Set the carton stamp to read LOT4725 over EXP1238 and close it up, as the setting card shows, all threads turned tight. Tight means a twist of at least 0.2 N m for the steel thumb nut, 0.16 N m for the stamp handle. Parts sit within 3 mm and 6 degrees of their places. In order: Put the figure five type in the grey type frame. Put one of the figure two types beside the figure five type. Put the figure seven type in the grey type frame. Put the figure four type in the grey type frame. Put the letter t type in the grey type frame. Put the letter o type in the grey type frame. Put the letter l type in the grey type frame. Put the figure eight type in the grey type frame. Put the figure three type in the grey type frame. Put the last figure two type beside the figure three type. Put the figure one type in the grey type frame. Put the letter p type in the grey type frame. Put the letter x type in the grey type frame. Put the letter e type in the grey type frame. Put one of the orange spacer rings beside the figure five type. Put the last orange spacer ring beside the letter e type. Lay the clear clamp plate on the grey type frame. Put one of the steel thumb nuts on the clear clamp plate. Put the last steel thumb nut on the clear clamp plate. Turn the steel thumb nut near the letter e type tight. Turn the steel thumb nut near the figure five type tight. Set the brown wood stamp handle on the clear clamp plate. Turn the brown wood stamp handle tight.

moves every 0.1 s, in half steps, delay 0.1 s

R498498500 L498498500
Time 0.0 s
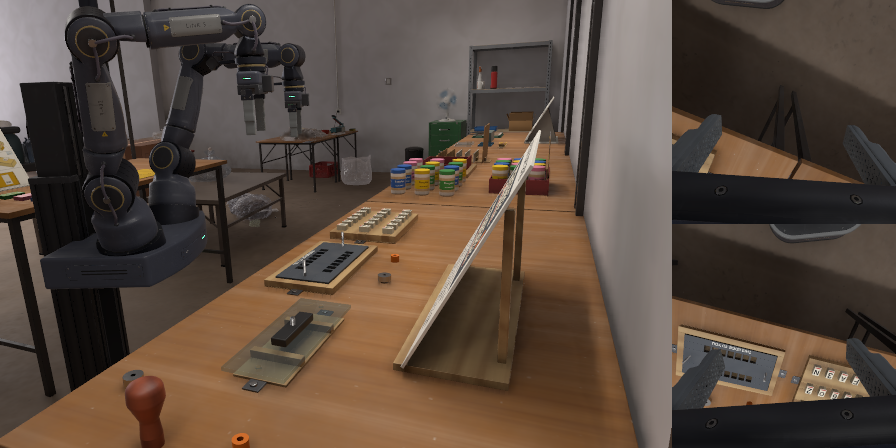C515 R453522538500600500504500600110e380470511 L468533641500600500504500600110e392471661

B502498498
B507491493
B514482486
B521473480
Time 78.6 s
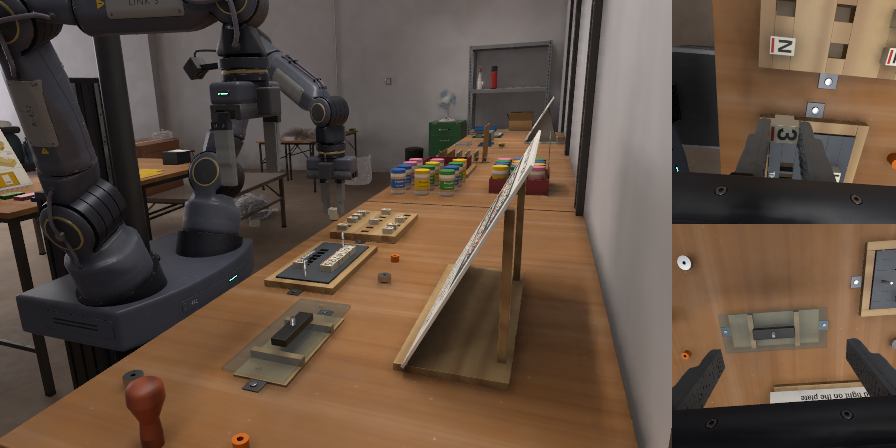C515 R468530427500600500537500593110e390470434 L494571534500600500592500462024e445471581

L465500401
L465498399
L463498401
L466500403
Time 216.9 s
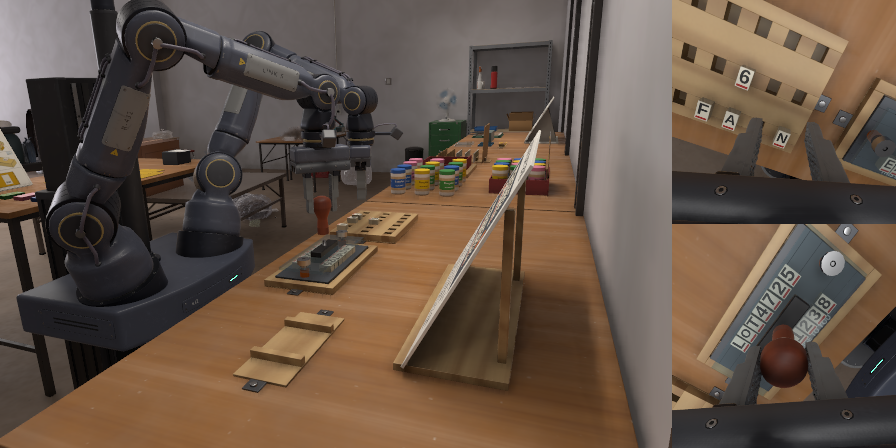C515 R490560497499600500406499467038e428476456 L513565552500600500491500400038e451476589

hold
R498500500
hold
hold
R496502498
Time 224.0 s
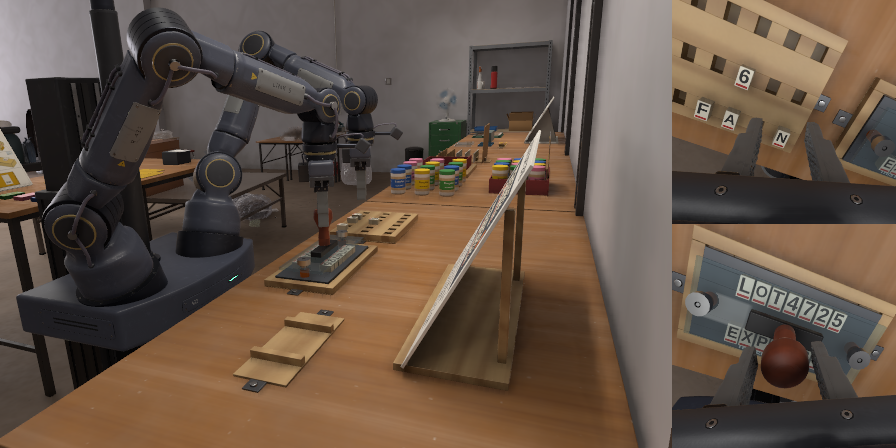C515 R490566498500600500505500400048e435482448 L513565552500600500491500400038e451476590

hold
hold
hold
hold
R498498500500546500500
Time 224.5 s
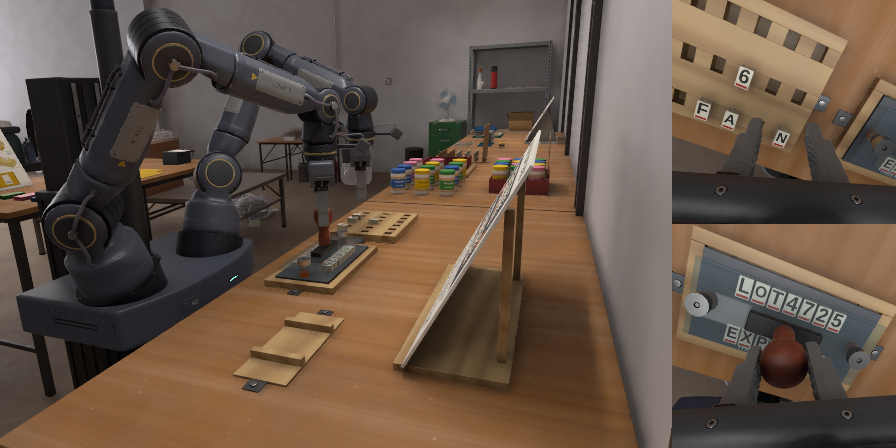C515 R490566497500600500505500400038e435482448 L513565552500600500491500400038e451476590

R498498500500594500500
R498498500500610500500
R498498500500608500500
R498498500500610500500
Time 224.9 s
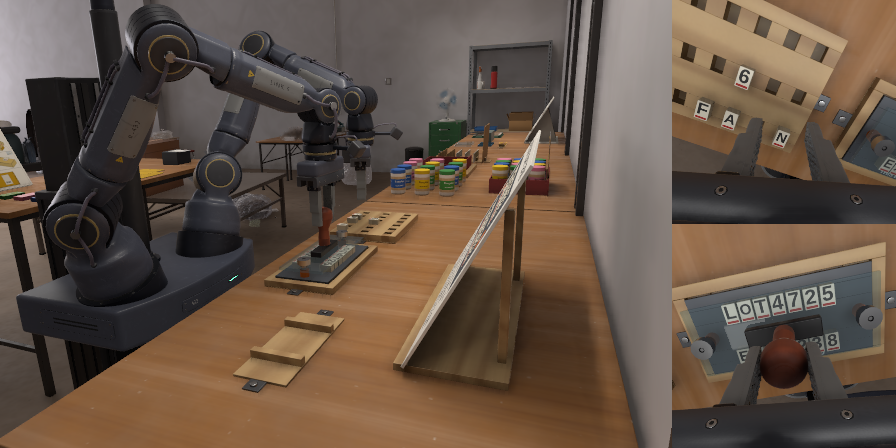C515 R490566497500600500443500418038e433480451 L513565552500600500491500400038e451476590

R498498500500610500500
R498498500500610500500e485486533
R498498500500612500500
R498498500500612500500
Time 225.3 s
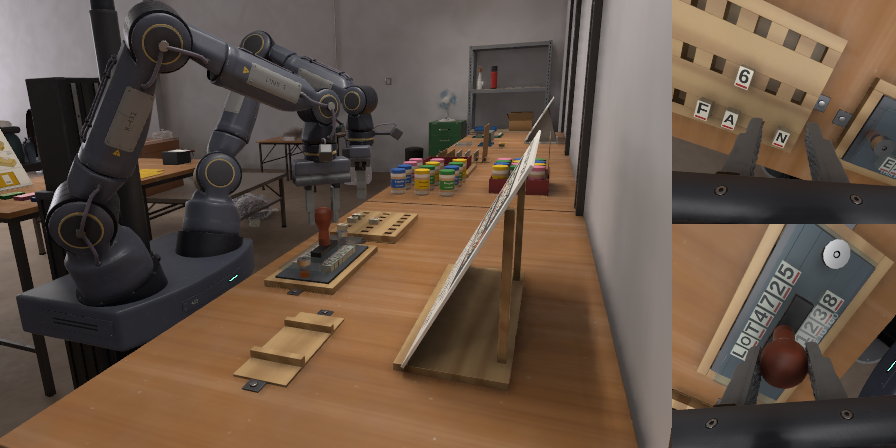C515 R490566497500600500401500488038e430477457 L513565552500600500491500400038e451476590

R498498500500610500500
R498498500500612500500
R498498500500608502500
R498498500500610502500
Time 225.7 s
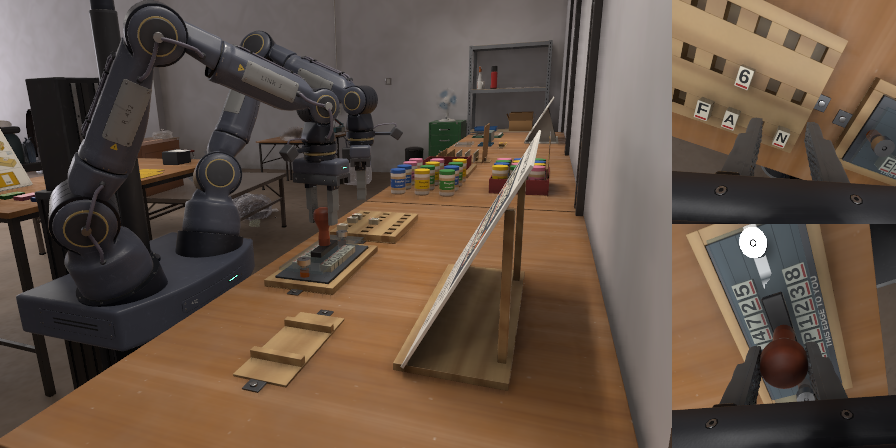C515 R490566497500600500424500566038e427475464 L513565552500600500491500400038e451476590

R498500500500610500500
R498500500500610500500
R498500500500610500500
R498500500500610500500e487500539
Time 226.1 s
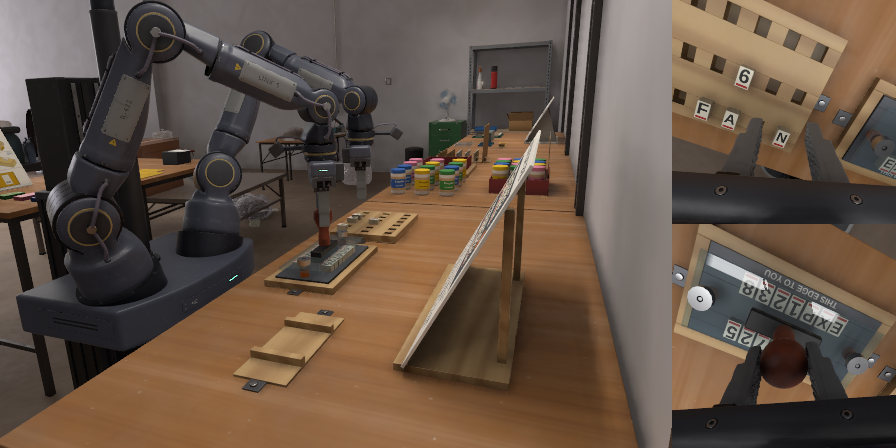C515 R490566497500600500498500600038e424474471 L513565552500600500491500400038e451476590

R498500500500610500500
R498500500500608500500
R498500500500610500500
R498500500500610500500
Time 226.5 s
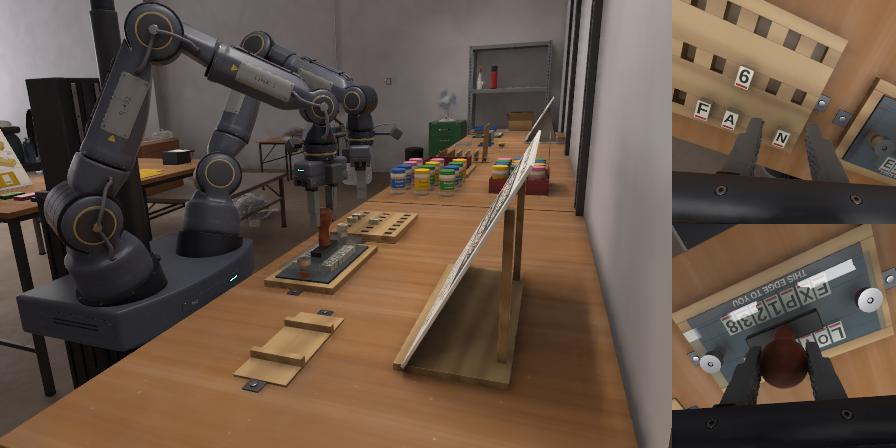C515 R490566497500600500573500569038e422474479 L513565552500600500491500400038e451476590

R498500500500610500500
R498500500500608500500
R498500500500612500500
R498500500500610500500e490512549
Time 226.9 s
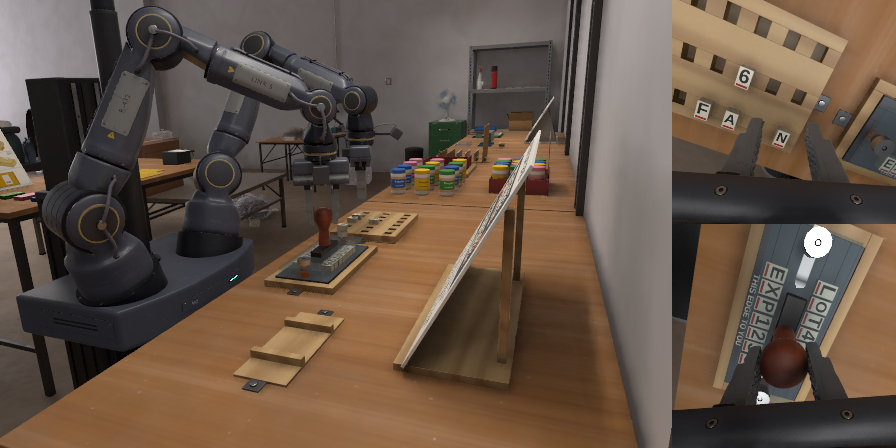C515 R490566498500600500600500492038e419475487 L513565552500600500491500400038e451476589

R498500500500602500510
R498500500500564500500
R498500498500522500500
hold
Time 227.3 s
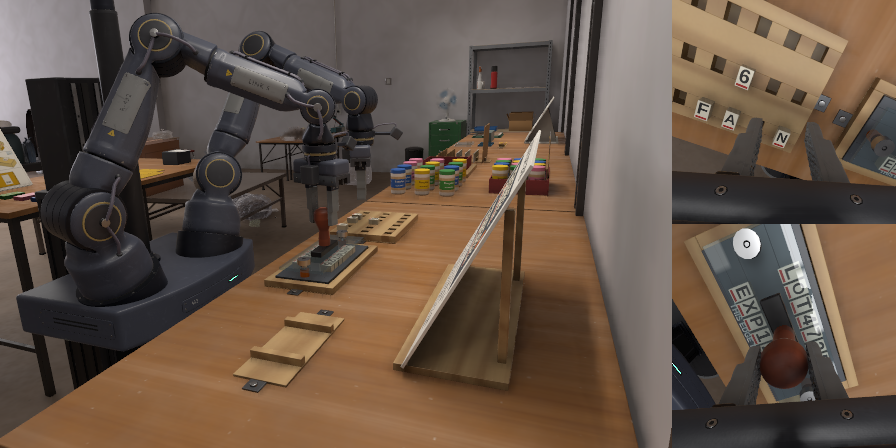C515 R490566498500600500578500437046e418477495 L513565552500600500491500400038e451476590

R496498498500492500500
R496498498500454500500
R498500498500412500500
R498500498500394500500
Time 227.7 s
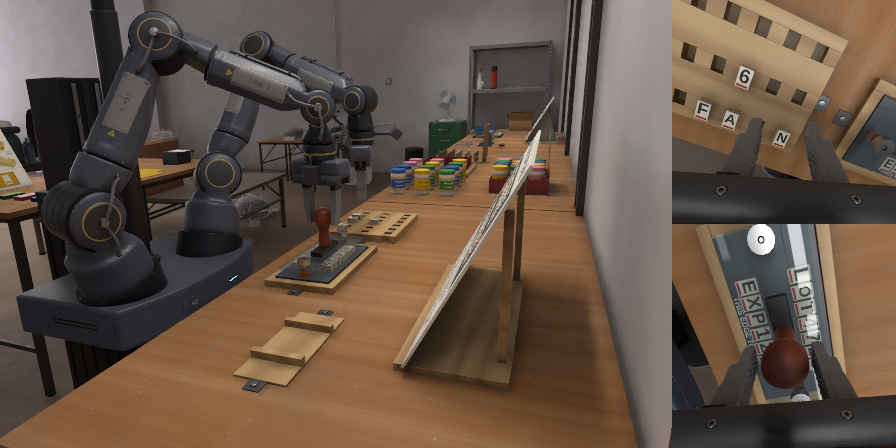C515 R490566498500600500590500457048e418477493 L513565552500600500491500400038e451476590

R498498498500390500500
R498498498500388500500
R498498498500390500500
R498498500500390500500
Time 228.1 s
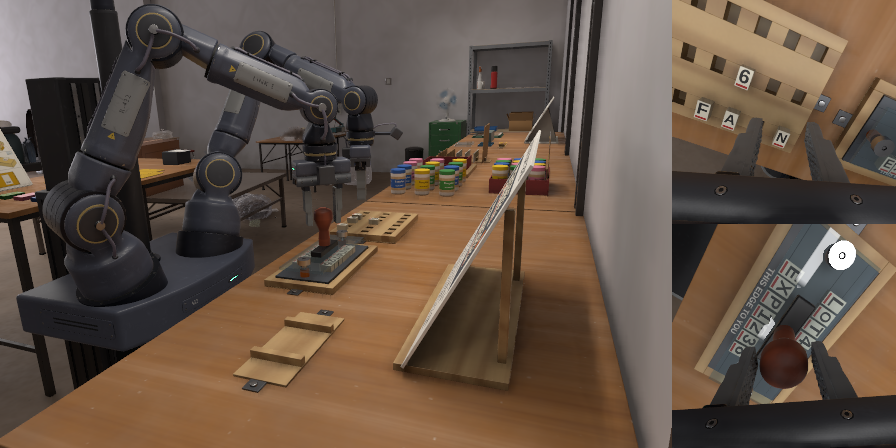C515 R490567498500600500593500538048e420475484 L513565552500600500491500400038e451476590

R498498500502388500500
R496498498502392500500
R496498498500392498500e510500471
R498498500500392498500
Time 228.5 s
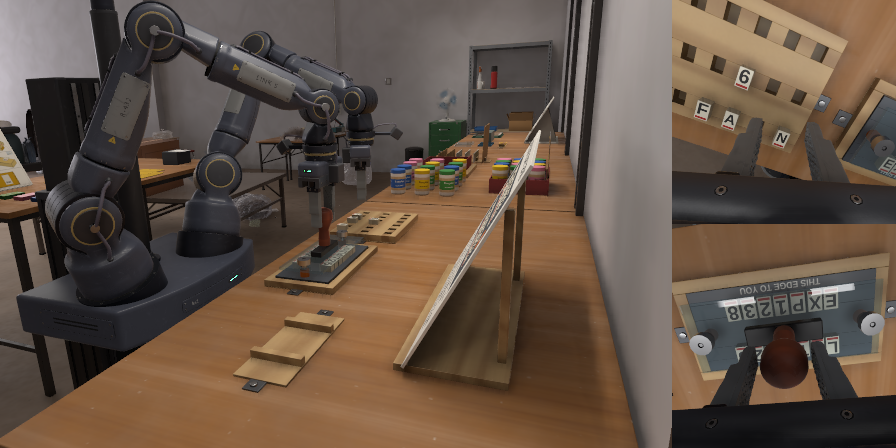C515 R490566497500600500534500594048e423474475 L513565552500600500491500400038e451476590

R498500500500388500500
R498500498500390500500
R498498498500392500500
R498498498500390500500
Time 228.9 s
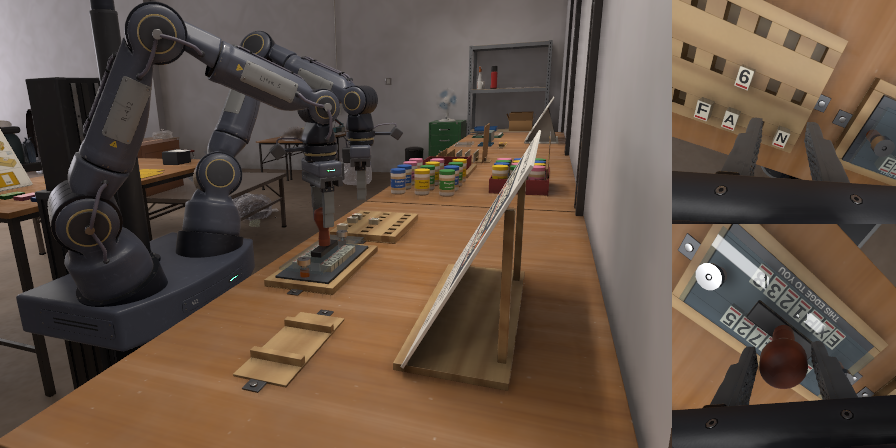C515 R490567498500600500452500588048e425475468 L513565552500600500491500400038e451476590

R498498498500390500500
R498498498500390500500
R498498500502392500500
R496500500502390500500e510508477
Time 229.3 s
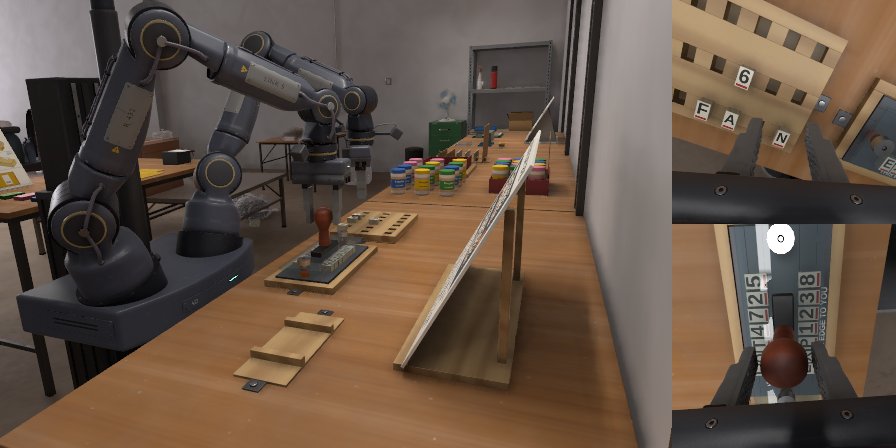C515 R490566498499600500403499523048e428476461 L513565552500600500491500400038e451476590

R496500498500390498500
R498498500500388498500
R498498498500392500500
R498500498500392500500
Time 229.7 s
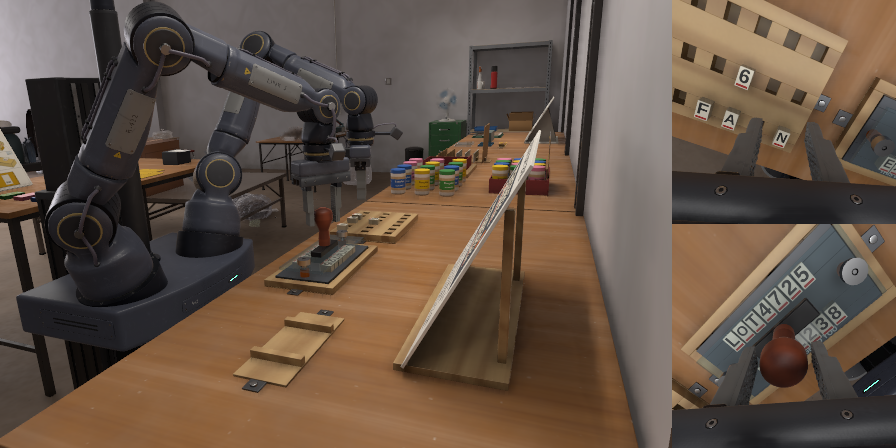C515 R490566498500600500417500444048e431478456 L513565552500600500491500400038e451476590

R498500498500390500500
R498498498500392500500
R498498500502398500500
R498500500502436500500
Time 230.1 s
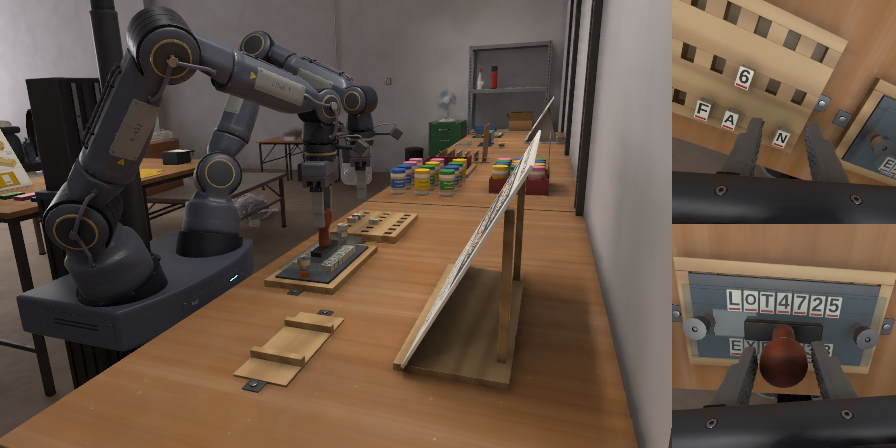C515 R490566498499600500486500401048e434481450 L513565552500600500491500400038e451476590

hold
R496498498500498498500
R498498498500500498479
R498498500500500500500
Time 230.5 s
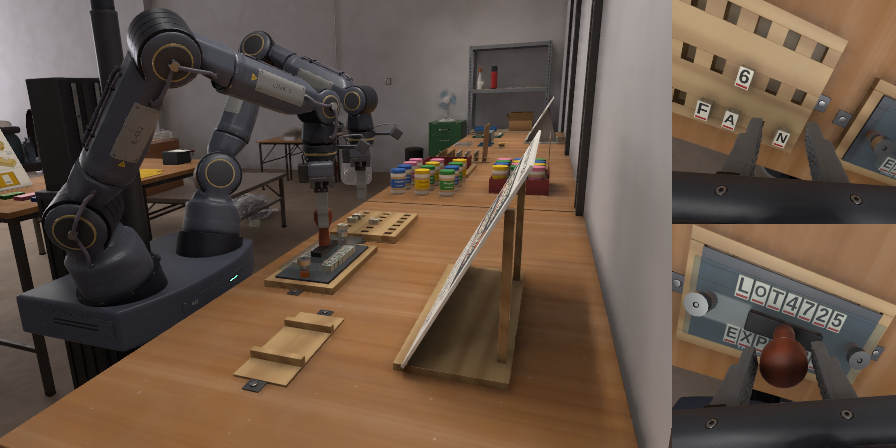C515 R490566497500600500504500400048e435483448 L513565552500600500491500400038e451476590

hold
hold
hold
hold
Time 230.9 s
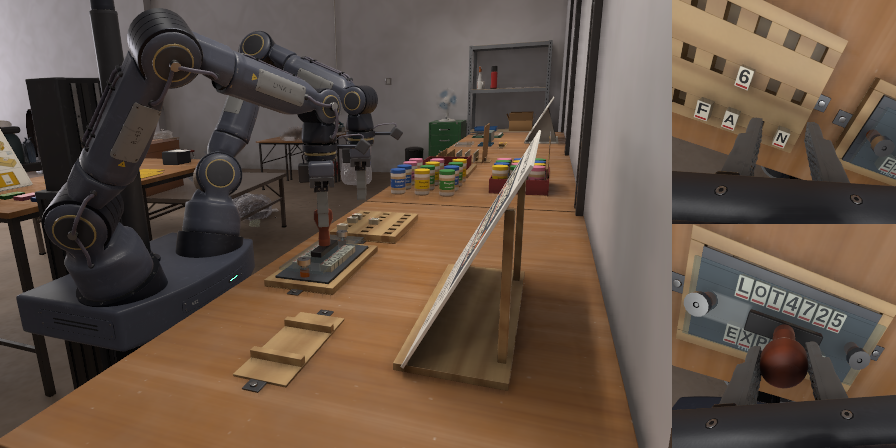C515 R490566498500600500505500400038e435483448 L513565552500600500491500400038e451476590

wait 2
R498498498500546500500
R498498498500594500500
R498498498500610500500
R498498498500610500500
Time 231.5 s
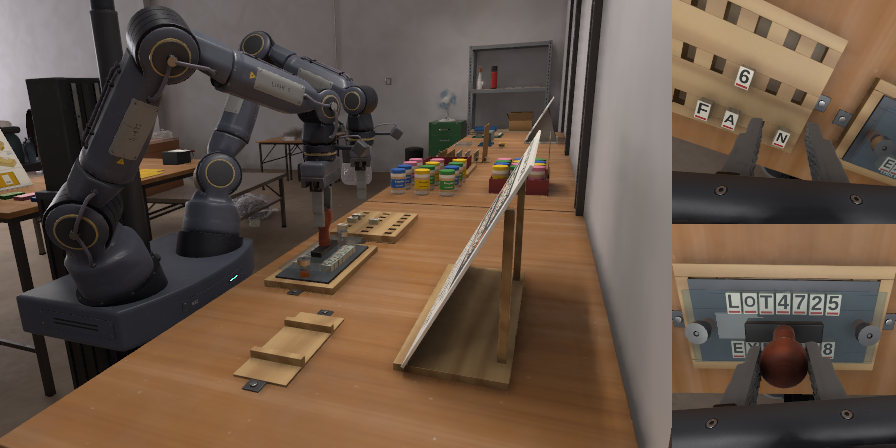C515 R490566498500600500461500408038e434481450 L513565552500600500491500400038e451476590

R498498498500612500500
R498498498500610500500
R498498498500610500500e485486533
R498498498498608500500
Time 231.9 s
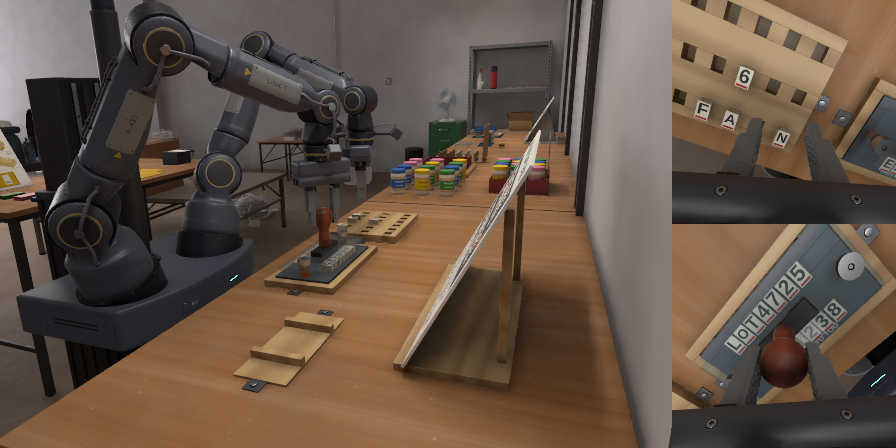C515 R490567498500600501405500468038e431478455 L513565552500600500491500400038e451476590

R498498498498610500500
R498500498500612500500
R496500498500610500500
R496500498500610502500
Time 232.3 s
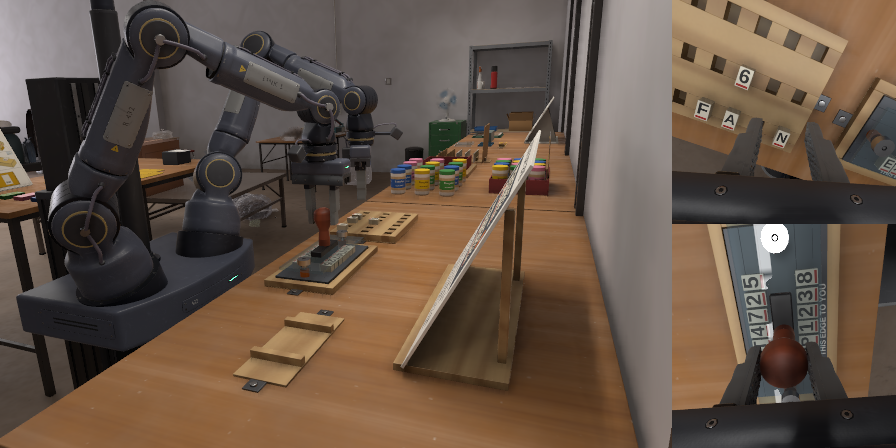C515 R490567498500600500412500548038e427476462 L513565552500600500491500400038e451476590

R496500498500612502500
R496500498500610502500
R496500498500610502500
R496500498500610500500
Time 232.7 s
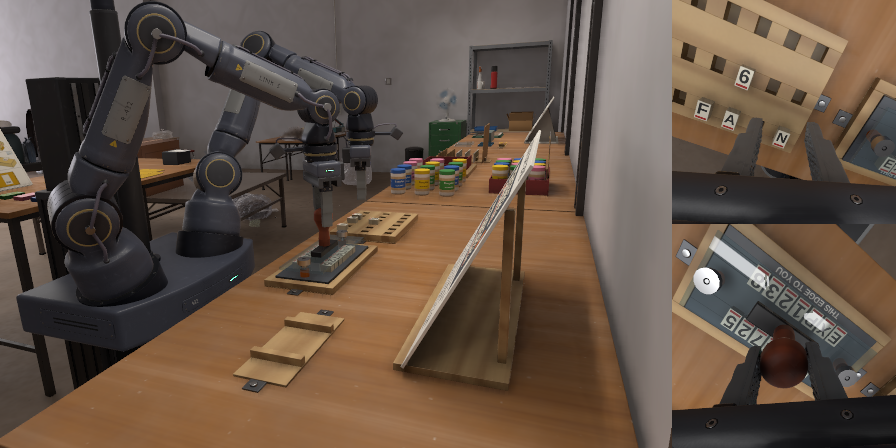C515 R490567498500600500478500597038e425475469 L513565552500600500491500400038e451476590

R496500500500610500500e487498539
R496500500500610500500
R496500500500608500500
R496500500500610500500
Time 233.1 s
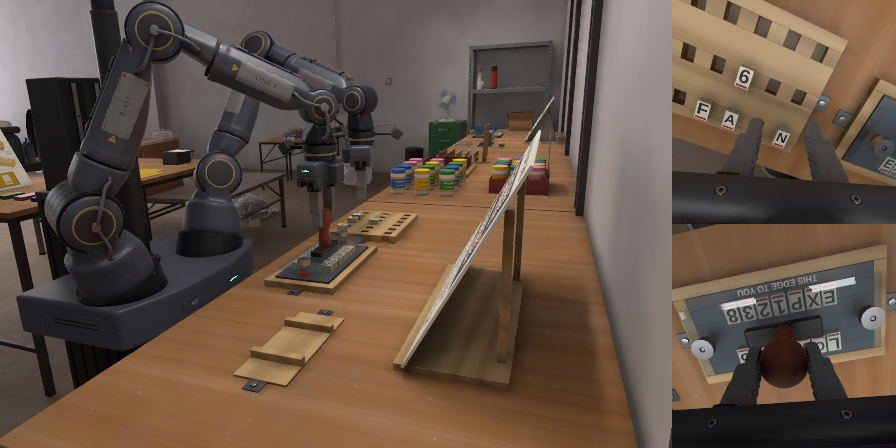C515 R490567498500600500557500582038e422474477 L513565552500600500491500400038e451476589

R496500500500612500500
R496500500500608500500
R498500500500608500500
R498500500500608500500e492510545
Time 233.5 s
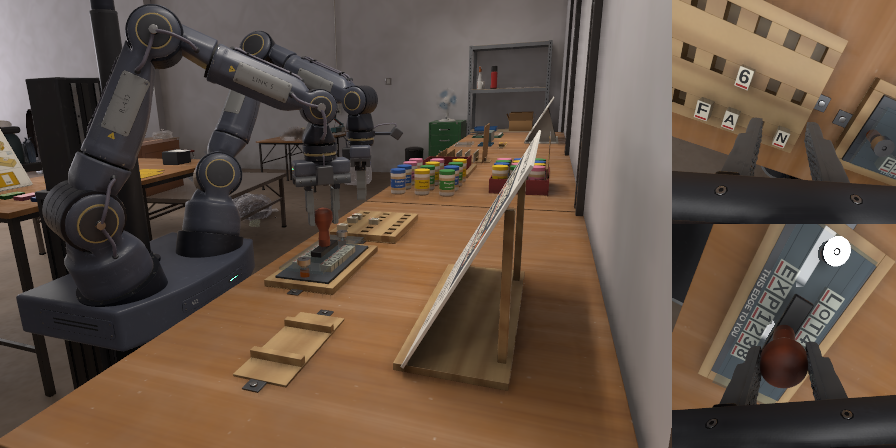C515 R490567497500600500599500512038e420475484 L513565552500600500491500400038e451476589

R498500500500608500500
R498500500500604500500
R498500500500564500500
hold
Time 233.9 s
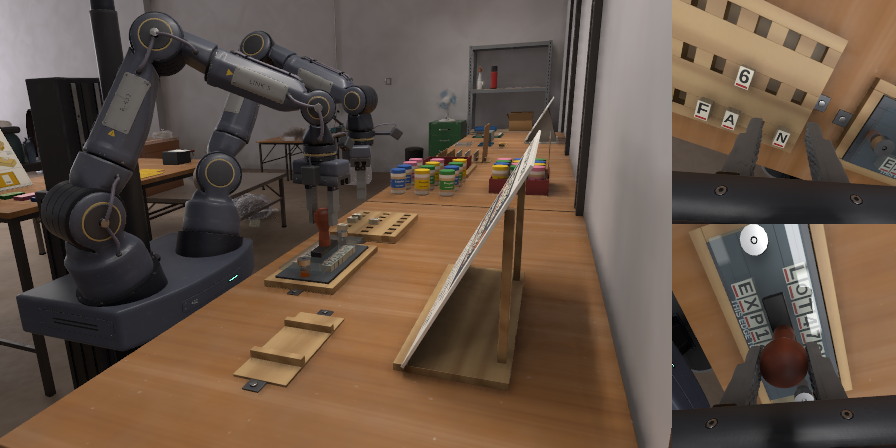C515 R490567498500600500580500440038e418477494 L513565552500600500491500400038e451476590

hold
hold
R498500500500500500510
hold
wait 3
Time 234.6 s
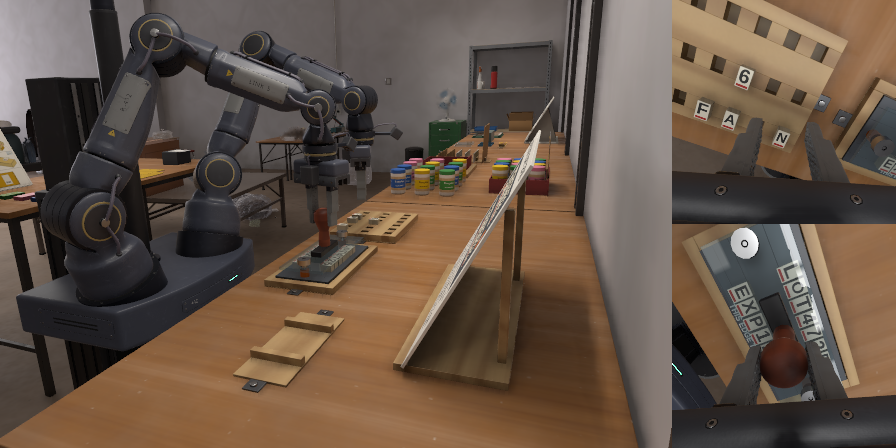C515 R490567498500600500577500437039e418477495 L513565552500600500491500400038e451476590

R498498498
R498498496502474500500
R498498498502430500500
R498498498500400500500
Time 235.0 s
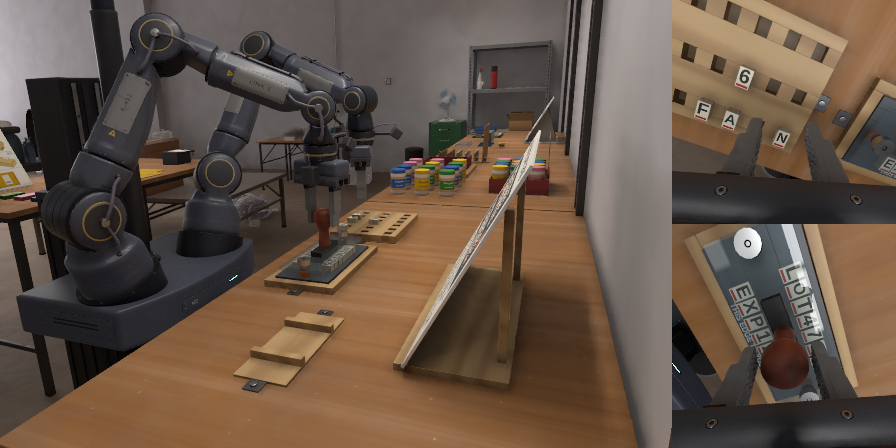C515 R490567498500600500582500443048e418477494 L513565552500600500491500400038e451476590

R496498498500392500500
R498498498500392498500
R498498500500390498500
R498498500500388500500e511498467
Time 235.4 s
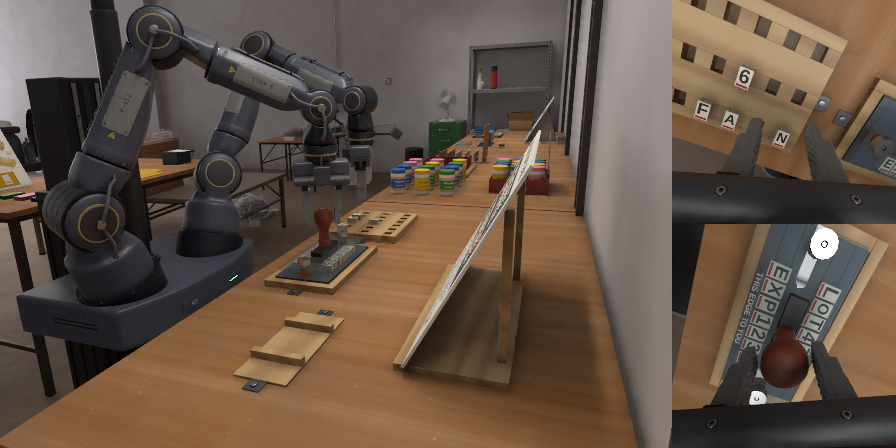C515 R490567498500600500598500518048e420475485 L513565552500600500491500400038e451476590

R498498498500388500500
R498500498500390500500
R496500498500392500500
R498498498500388500500
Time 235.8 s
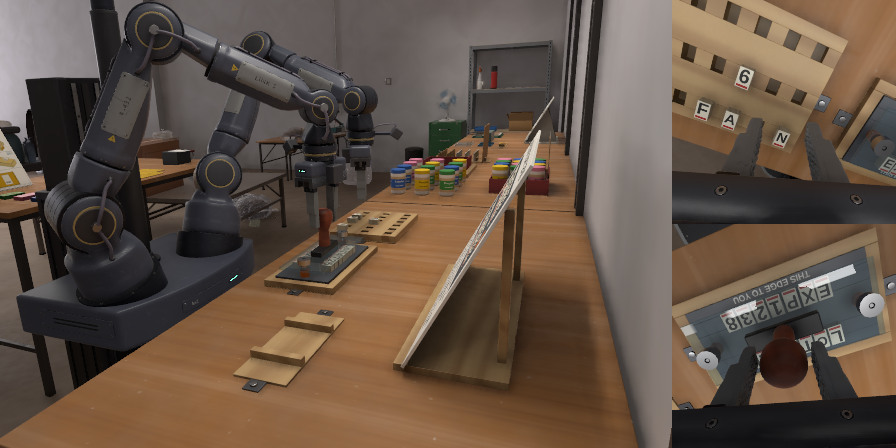C515 R490567498500600500553500585048e422474477 L513565552500600500491500400038e451476590

R498498498500388500500
R498498500500390500500
R496498500500390500500
R498498498500392500500
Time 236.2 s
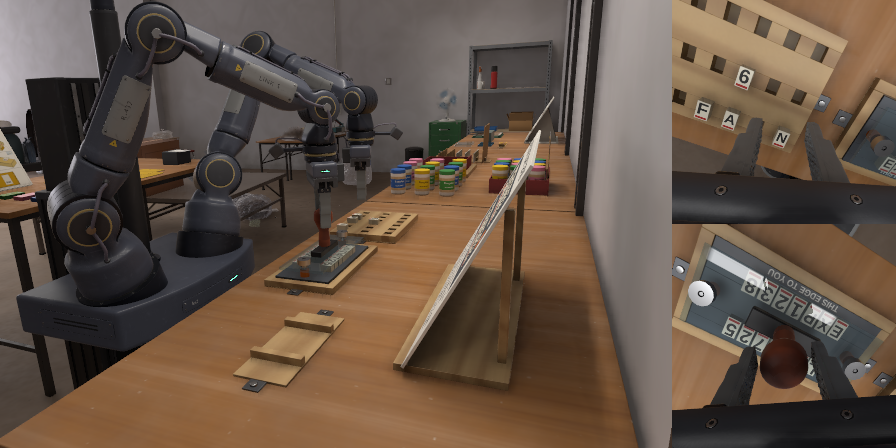C515 R490567498500600500471500596048e425475469 L513565552500600500491500400038e451476590

R498500498500390500500e512506475
R498500500502390500500
R498498500502388500500
R498498498500390500500
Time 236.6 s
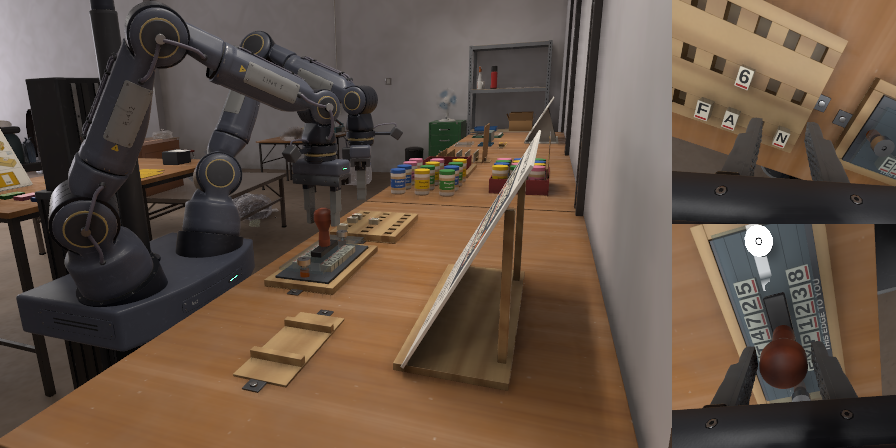C515 R490567498500600500410500543048e428476462 L513565552500600500491500400038e451476590

R498498498500390498500
R498500498500392498500
R498498498500388500500
R498500500500388500500
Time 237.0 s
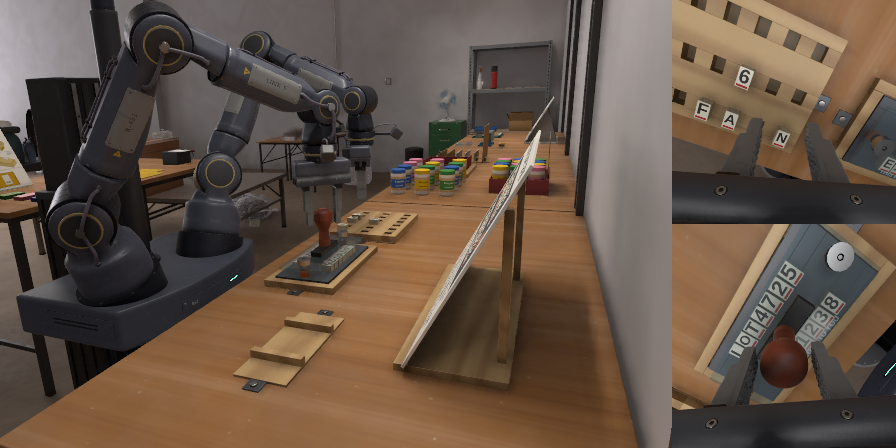C515 R490567498500600500407500463048e430478456 L513565552500600500491500400038e451476590

R498500500500388500500
R496498498500392500500
R498498498502390500500e510512477
R498500498502416500500
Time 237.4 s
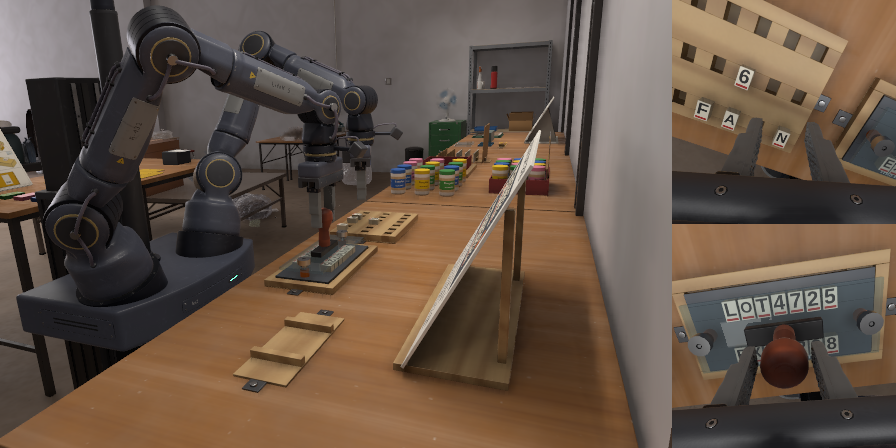C515 R490567498499600500466500406048e434481450 L513565552500600500491500400038e451476590

R498500500500460498500
hold
R498498500500500500500
R498498498500502500479
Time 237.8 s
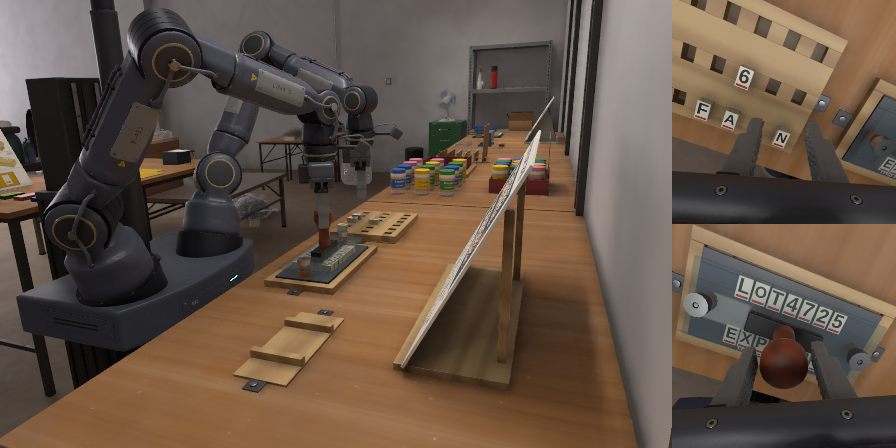C515 R490567498500600500505500400048e435482448 L513565552500600500491500400038e451476590

hold
R496498498500500500500
hold
hold
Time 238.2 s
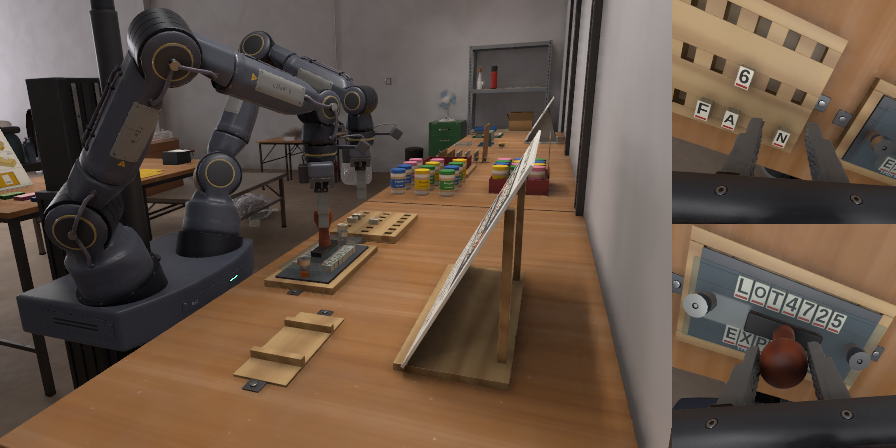C515 R490567498500600500504500400039e435482448 L513565552500600500491500400038e451476590

hold
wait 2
R498498500500546500500
R498498500500592500500
R498498500500610500500
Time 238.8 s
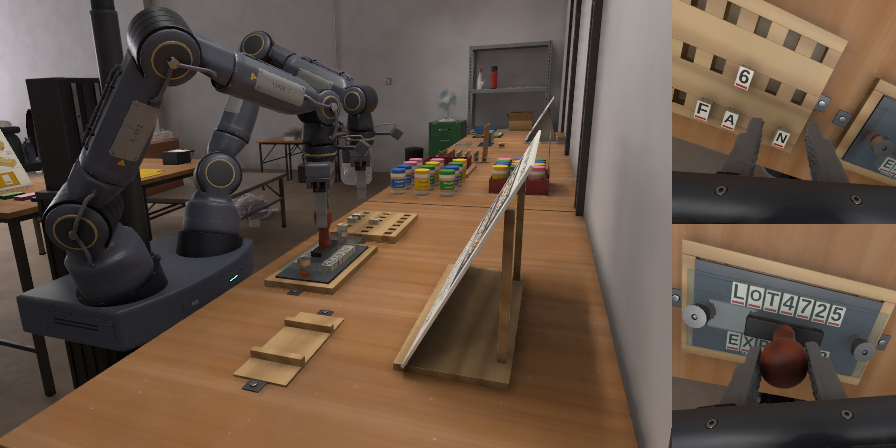C515 R490567498500600500481500402038e434482449 L513565552500600500491500400038e451476590

R498498498500612500500
R498498498500612500500
R498498498500608500500
R498498498500608500500
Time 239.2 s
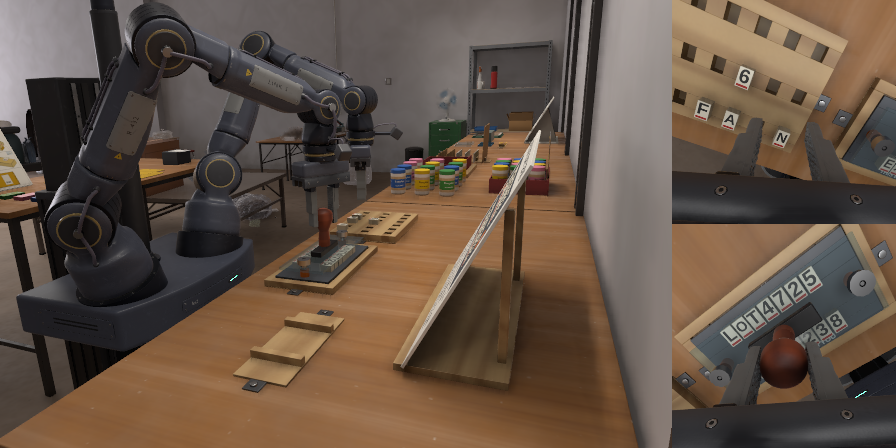C515 R490567498500600500414500448038e431479454 L513565552500600500491500400038e451476589

R498498498500610500500
R498498498500612500500
R498498498500612500500
R498498498500612500500
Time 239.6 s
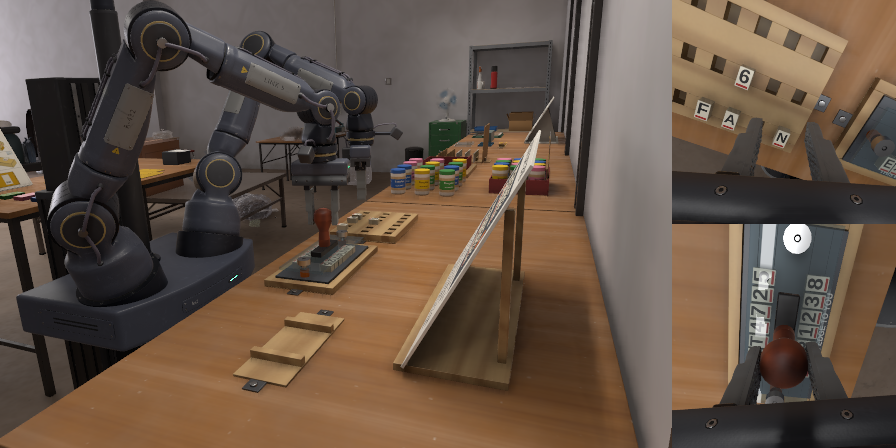C515 R490567498500600500404500529038e429477460 L513565552500600500491500400038e451476590

R498498498500610502500
R496498500500608502500e487494537
R496498500500608500500
R496498500500610500500
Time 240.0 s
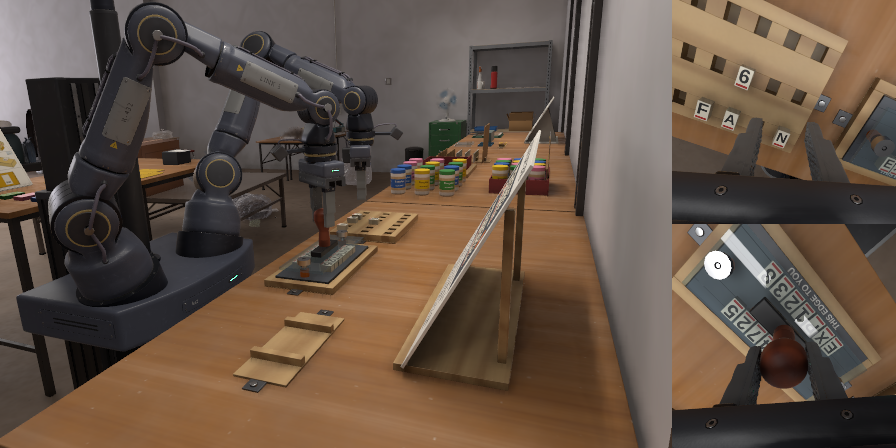C515 R490567498500600500458500591038e426475467 L513565552500600500491500400038e451476590

R498498498500610502500
R498498498500610502500
R498498500500608500500
R498498500500612500500
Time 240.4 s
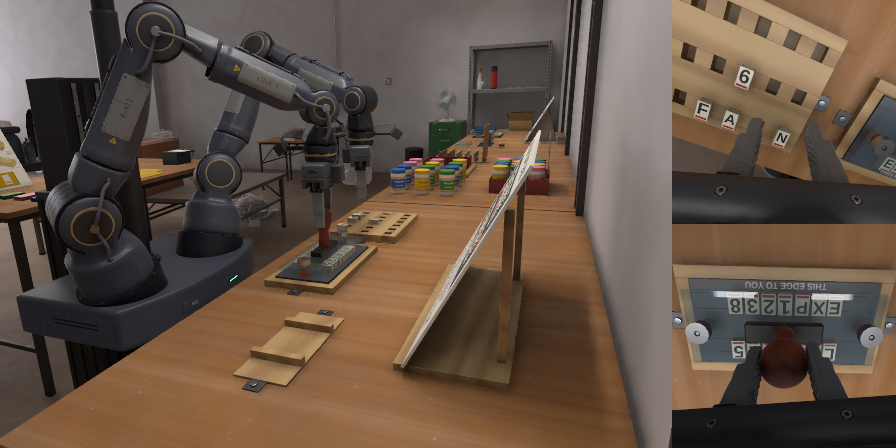C515 R490567498499600500538500593038e423474474 L513565552500600500491500400038e451476589

R498498500500614500500
R498498500500614500500
R498500498500612500500
R498500498500616500500e488506547
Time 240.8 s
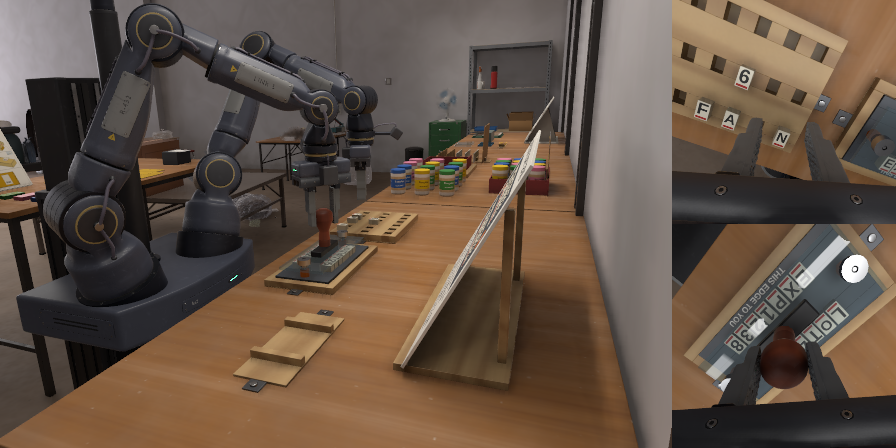C515 R490567498499600500594500534039e421475482 L513565552500600500491500400038e451476589

R498500498500614500500
R496500498498614500500
R496500498498608500500
R496500498500566500500
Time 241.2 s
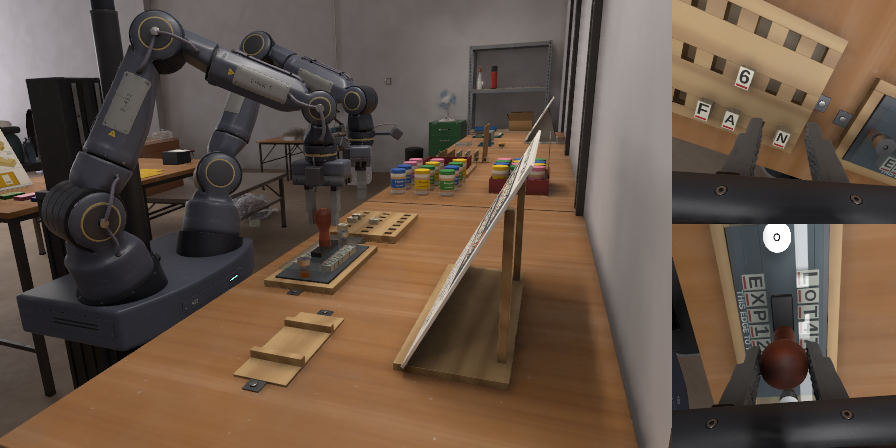C515 R490567498500600500589500454039e419476491 L513565552500600500491500400038e451476590

R494500499500526500500
hold
hold
R494500499500502502527
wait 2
